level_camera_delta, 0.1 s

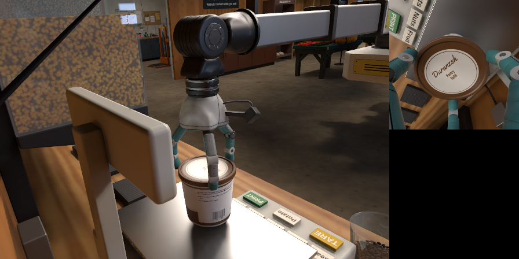R 4 273 502, -1 100 -1, -78 -2 -63, 110, tips 0 -67 147, 53 29 147, -54 29 147. Camera 526, -2 36 93, 100 6 0

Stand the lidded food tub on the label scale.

R494499479500500500485t500522501i471486497m530483497
